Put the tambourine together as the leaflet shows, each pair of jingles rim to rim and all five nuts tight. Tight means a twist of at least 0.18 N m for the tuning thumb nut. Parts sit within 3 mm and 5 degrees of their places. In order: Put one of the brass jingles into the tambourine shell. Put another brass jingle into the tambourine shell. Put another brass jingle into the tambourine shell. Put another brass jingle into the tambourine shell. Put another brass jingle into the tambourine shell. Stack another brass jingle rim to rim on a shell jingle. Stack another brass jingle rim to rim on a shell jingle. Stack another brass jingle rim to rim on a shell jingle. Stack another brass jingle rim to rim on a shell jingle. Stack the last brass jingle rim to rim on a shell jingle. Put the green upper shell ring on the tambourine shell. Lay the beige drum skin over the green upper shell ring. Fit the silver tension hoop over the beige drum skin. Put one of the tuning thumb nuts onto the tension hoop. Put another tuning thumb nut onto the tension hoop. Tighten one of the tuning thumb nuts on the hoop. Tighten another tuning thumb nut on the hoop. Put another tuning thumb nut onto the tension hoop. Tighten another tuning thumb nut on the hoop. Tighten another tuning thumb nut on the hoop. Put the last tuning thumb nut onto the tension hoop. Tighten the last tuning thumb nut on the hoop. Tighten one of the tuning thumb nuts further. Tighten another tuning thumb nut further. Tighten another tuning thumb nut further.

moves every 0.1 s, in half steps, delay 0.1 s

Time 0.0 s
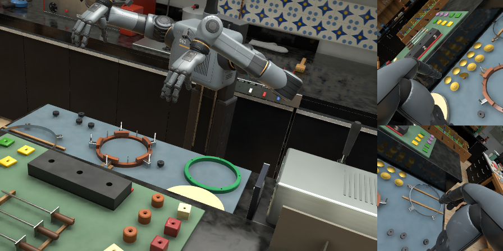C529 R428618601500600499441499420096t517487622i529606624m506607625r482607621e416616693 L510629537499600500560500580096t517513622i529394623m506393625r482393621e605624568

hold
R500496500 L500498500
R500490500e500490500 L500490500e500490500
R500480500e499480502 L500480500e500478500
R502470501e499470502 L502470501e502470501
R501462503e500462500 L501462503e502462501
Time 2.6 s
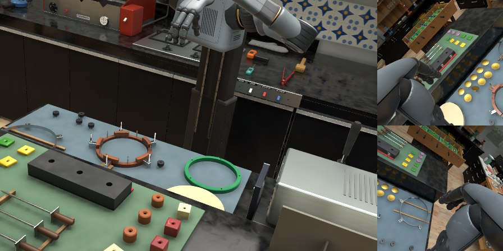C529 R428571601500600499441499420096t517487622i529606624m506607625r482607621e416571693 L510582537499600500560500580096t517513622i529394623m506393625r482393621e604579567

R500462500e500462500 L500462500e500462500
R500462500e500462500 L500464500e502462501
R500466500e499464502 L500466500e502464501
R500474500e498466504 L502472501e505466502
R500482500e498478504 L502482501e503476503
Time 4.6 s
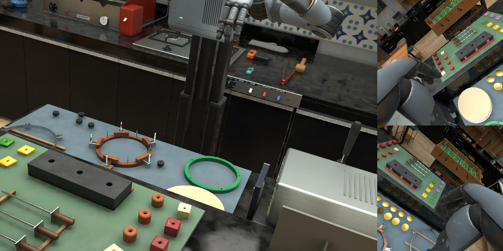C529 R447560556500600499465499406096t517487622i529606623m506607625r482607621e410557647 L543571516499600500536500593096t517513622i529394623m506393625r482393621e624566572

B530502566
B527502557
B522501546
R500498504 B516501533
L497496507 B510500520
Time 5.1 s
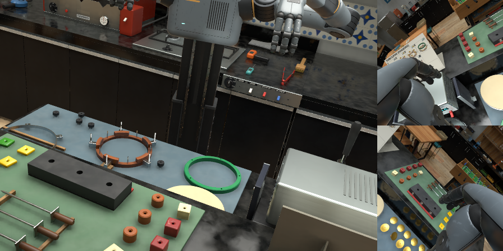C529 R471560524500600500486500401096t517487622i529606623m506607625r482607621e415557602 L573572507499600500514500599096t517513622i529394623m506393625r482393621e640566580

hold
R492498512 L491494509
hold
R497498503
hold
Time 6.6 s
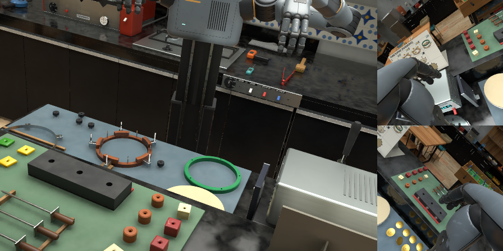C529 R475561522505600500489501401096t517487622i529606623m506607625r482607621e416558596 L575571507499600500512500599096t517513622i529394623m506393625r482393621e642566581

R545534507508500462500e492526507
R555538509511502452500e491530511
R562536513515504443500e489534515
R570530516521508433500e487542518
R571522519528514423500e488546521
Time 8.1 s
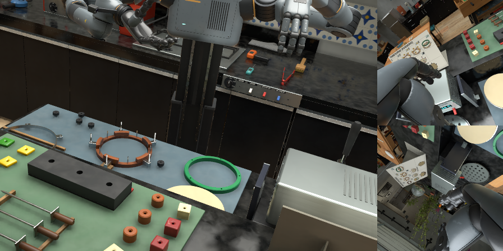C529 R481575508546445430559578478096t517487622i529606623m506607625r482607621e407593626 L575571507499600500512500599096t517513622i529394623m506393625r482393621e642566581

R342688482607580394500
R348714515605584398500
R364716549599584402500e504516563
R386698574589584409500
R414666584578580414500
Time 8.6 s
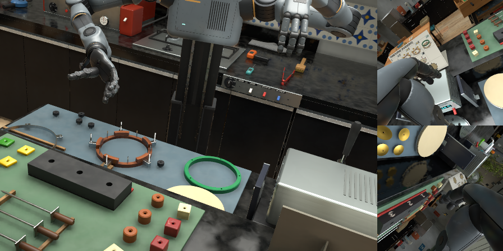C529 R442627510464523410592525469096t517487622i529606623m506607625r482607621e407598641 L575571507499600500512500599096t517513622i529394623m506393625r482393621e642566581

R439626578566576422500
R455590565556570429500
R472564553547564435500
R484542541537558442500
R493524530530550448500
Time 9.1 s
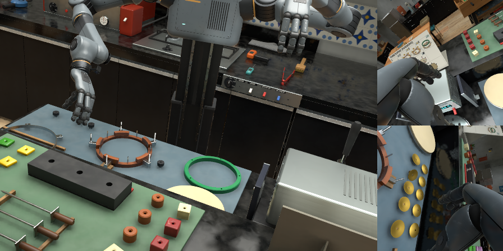C529 R428658531467591474557497418096t517487622i529606623m506607625r482607621e408600649 L575571507499600500512500599096t517513622i529394623m506393625r482393621e642566581

R496512523524542456500
R502506516521536463500
R504504511516530470500
R504500506513522475500
R502498505510514483500e497494497
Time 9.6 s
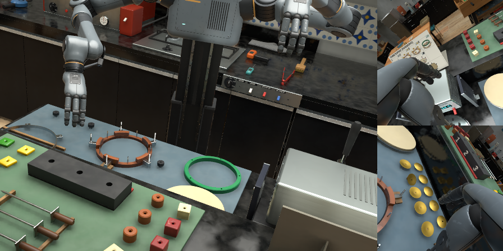C529 R429661536494600496528498404096t517487622i529606623m506607625r482607621e409601649 L575571507499600500512500599096t517513622i529394623m506393625r482393621e642566581

R503498503504508491500
hold
hold
R500500500500500500500
hold
hold
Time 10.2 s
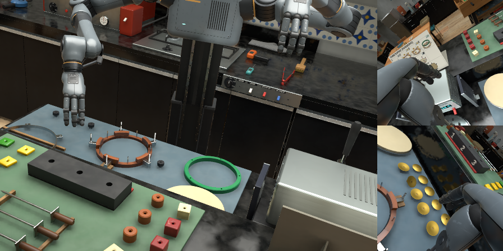C529 R430660537500600500523500403096t517487622i529606623m506607625r482607621e409600648 L575571507499600500512500599096t517513622i529394623m506393625r482393621e642566581

Rm500495500r500499500
Rm500471496r502482501
Rm500447478r504452490
Ri500499500m500448461r505439462
Rm500469457r503457451
hold
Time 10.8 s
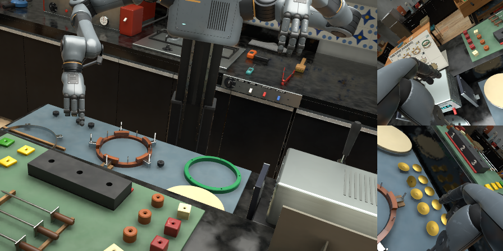C529 R430660537500600500523500403073t517487622i529605624m506549594r487547597e409600648 L575571507499600500512500599096t517513622i529394623m506393625r482393621e642566581

Rm500499490r500497481
Rm500500497r500500492
Rr500500495
Lr500501500
Lr502518501
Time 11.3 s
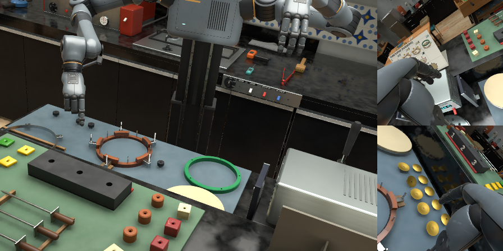C529 R430660537500600500523500403071t517487622i529605624m506544576r487540567e409600648 L575571507499600500512500599096t517513622i529394623m506393625r482393621e642566581

Lr504547491
Lr505562462
Lr503544447
hold
hold
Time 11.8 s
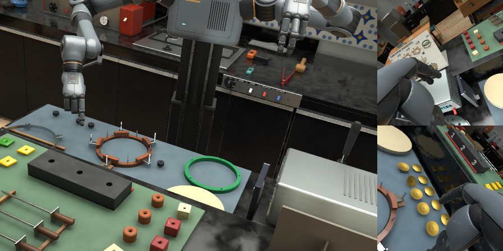C529 R430660537500600500523500403071t517487622i529605624m506544575r487540567e409600648 L575571507499600500512500599096t517513622i529394623m506393625r487460577e642566581

Lr500500495
R500500500t500502501i499494502 L497500501t500498501i500502501m500502500
R497514492t500507502i499487502 L478500510500502500500t500493502i499507501m500508500
R494532480t500511502i499485499 L452502520t500489502i499511501m500512500
R488550468t500511501i499489497 L430510528500504500500t500489501i499512500m500512500
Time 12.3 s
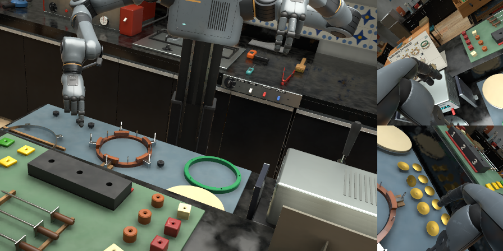C529 R429664535500600500523500403058t517494624i528592625m506544575r487540567e409603646 L570571510499600500513500599089t517506624i528402625m506401625r487460567e641566579

R483564460t500511498i500491490 L421522535500506500500t500488500i499511500m500512500
R482574452t500510493i500493490 L439550538500506500500t500490500i499512500m500512500
R484578453t500511487i500496493 L468576538500506500500t500490500i499512500m500512500
R488572458499498502500t500506491i500497494 L492592538500506500500t500489500i499511500m500512500
R490562463t500503493 L502596538500506500500t500490500i499511500m500512500
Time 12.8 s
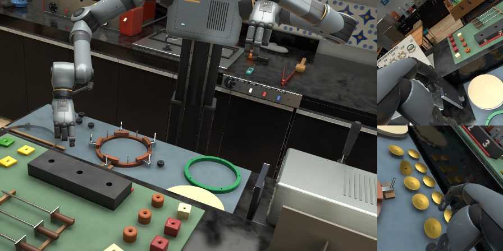C529 R425682524501600501523500403035t517511615i527581614m506544575r487540567e414611635 L557584519500600500518500598056t517491624i527419625m506418625r487460567e639571577

R491548472t500501500i500498499 L503596537500506500500t500491500i500505500m500505500
R491534481t500506500i500494499m500499497r500500498 L500596535502506501500t500501500i500501500
R493520490t500501500i500499500m500500499r500499500 L497588531502506501500t500494499i500504499m500504499r500500499
Rt500504499i500497499m500500499r500500499 L494576528500506500500t500499500i500502500m500502500e501578527
Rt500506498i500496498m500500497r500500497 L497574527500506500500t500495500m500502500e468658532
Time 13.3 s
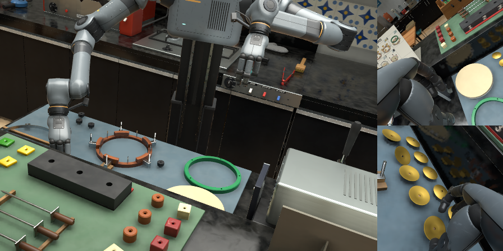C529 R423692518500600500524500403029t517515612i527576611m506544574r487540566e420616626 L557610528500600500523500597038t517482624i526428624m506427624r487460567e645579587

Ri500495498r500500497 L502586529500506500500t500490498i500505499m500505499r500500499e445692559
R501498498t500497498i501504501m500500502r500500502 L505594533500504500500t500499500i500500501m500500501e453648580
L501598536501504498500t500501500i500499500m500499500r500500501e484578580
L500598535499506497500e507532571
Ri500502500 L500598535498506499500m500499500
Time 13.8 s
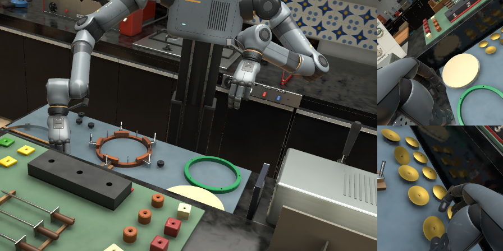C529 R423692518500600500524500403029t517515609i527578611m506544574r487540566e420616626 L557634537500600500528500596033t517478623i526429625m506429625r487460566e637616603

Rt500499500 L500598533500506500500
L500598533500506500500
L500596533500506500500
L500590533500506500500
L499580530500504500500
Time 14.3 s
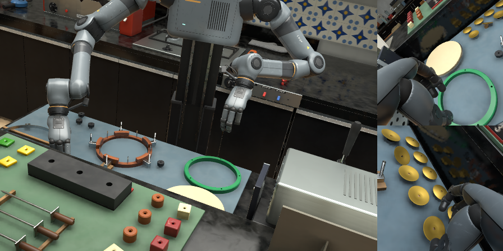C529 R423692518500600500524500403031t517514609i527579611m506544575r487540567e420616626 L557661546500600500534500594034t517478623i526428624m506428625r487460567e639619620

L498564523
L500544515500502500500
L501522507
hold
hold
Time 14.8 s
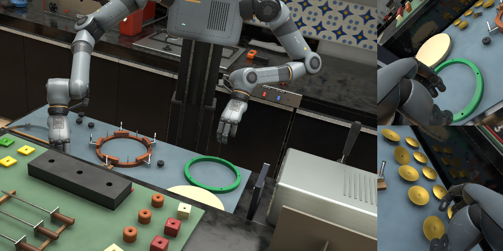C529 R423692518500600500524500403031t517514609i527579611m506544575r487540567e420616626 L557674551501600500536500593034t517478623i526428624m506428625r487460567e638621627

hold
hold
R495514496
R491526491
R494526493
R498522499t500502498i500498498
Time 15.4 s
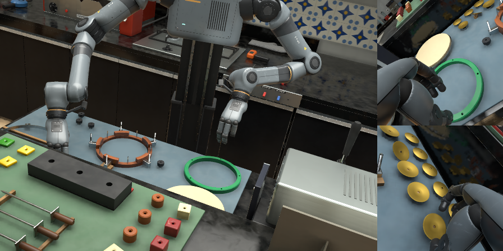C529 R422695517500600500524500403031t517514609i527579611m506544575r487540567e421617624 L557673551500600500536500593034t517478623i526428624m506428625r487460567e638621627

R500512500t500508498i499492498
R500504500t500508499i500494499
Rt500502499i500498499m500500499r500500499
Rt501502499i500498499m500500497r500500497
Rt501502499i500497499
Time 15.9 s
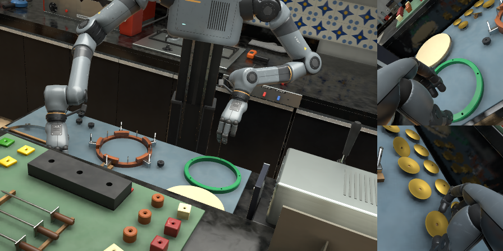C529 R422697517500600500524500403025t517518608i527575609m506544574r487540566e422618623 L557673551500600500536500593034t517478623i526428624m506428625r487460567e638621627

R500500500m500500497r500500497
R499484502m500500497r500500497
R499466502
R501444503t500503499m500500497r500501498
R508432512
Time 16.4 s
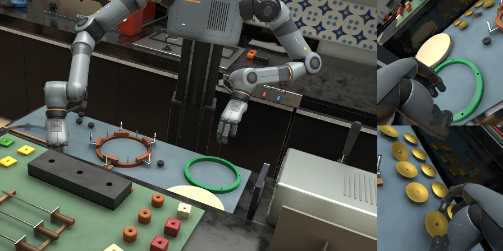C529 R421692517500600500524500403025t517518607i527575609m506544570r487540562e421617624 L557674551500600500536500593034t517478623i526428624m506428625r487460567e638621627

R524446539
R540468566
R549486581501502498500
R554496585
R554500585
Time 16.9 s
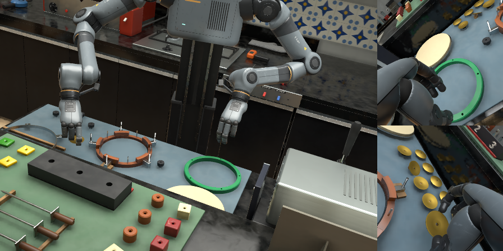C529 R432682534500600500523500403024t517518607i527575609m506544568r487541561e415612644 L557673551500600500536500593034t517478623i526428624m506428625r487460567e638621627

R552500585
R552502585
R551504582
R548510574501502498500
R541516565
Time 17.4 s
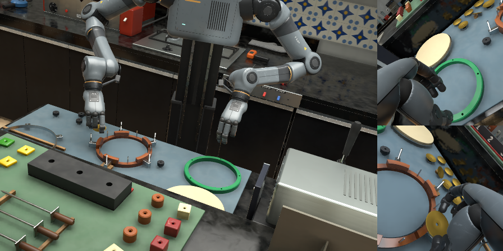C529 R445682555500600500523500403024t517518607i527575609m506544568r487541561e417612661 L557673551500600500536500593034t517478623i526428624m506428625r487460567e638621627

R531520549
R521522531
R509514513
R501506503
hold
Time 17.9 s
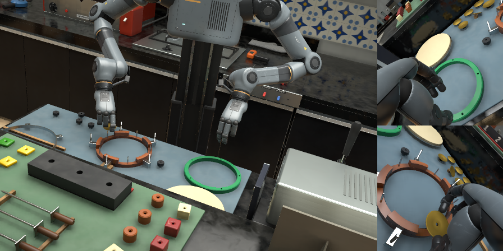C529 R451687564500600500522500402024t517518607i527575609m506544568r487541561e423613671 L557673551500600500536500593034t517478623i526428624m506428625r487460567e638621627

hold
R496500498499500502500
R493502497497500503500
R492506494495500502500
R495508496
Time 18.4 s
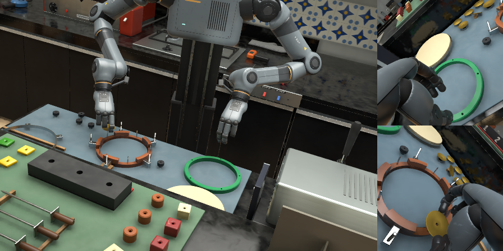C529 R449687564499600499522499403024t517518607i527575609m506544568r487541561e423614671 L557673551500600500536500593034t517478623i526428624m506428625r487460567e638621627

R498510499
R500512500
R500514500
R500516500
R500522500t502503500i500496499m500500499r500500499
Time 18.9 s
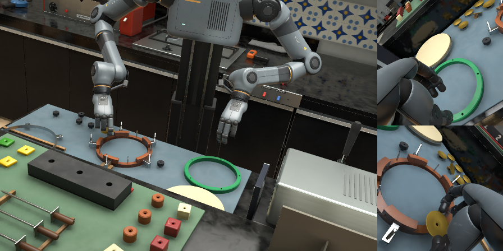C529 R449691563499600498522498403024t517518607i527575609m506544568r487541561e425616671 L557673551500600500536500593034t517478623i526428624m506428625r487460567e638621627

R500528500
R500522500
R502516501t500502500i499497499
R502510501t500501500i500499500
Rt500499500i500501500
